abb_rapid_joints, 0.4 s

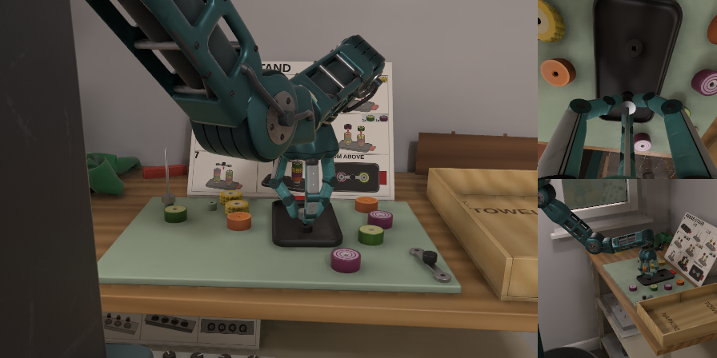R joints 33 38 68 41 -108 92, 529 -205 52, 1 -1 -100, -37 -93 1, 19, tips 0 -18 152, 15 9 152, -15 9 152. Torso joints 702. Camera -232 -166 331, 96 3 -28, 3 -100 0
MoveAbsJ [32.6,37.8,67.5,41.4,-108.0,91.6], vmax, fine, tool0;
g_MoveTo 18.9;
Set_thumb [0.0,-17.7,151.7];
Set_index [15.4,8.9,151.8];
Set_middle [-15.4,8.9,151.8];
Set_torso [701.9];

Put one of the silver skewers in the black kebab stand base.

MoveAbsJ [32.6,37.8,66.8,41.2,-107.4,91.0], vmax, fine, tool0;
g_MoveTo 4.4;
Set_thumb [0.0,-1.9,143.9];
Set_index [-4.9,-2.7,139.5];
Set_middle [4.9,-2.7,139.5];
